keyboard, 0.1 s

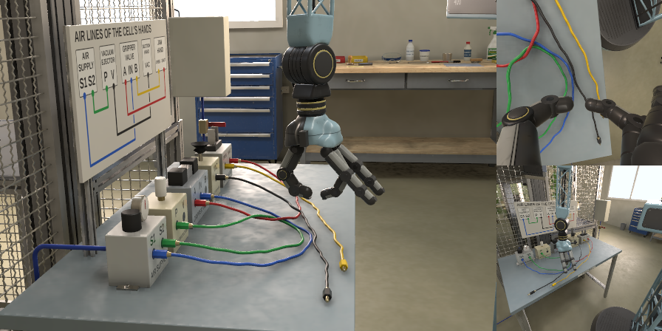R 134 387 1276, 5 100 -2, 91 -6 -40, 18, tips 0 -21 158, 30 125 157, 0 20 160, -30 122 160. Base. Camera 493, -1 24 97, 100 2 0

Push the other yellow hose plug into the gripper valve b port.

> d8 f8 s25 q4 x1
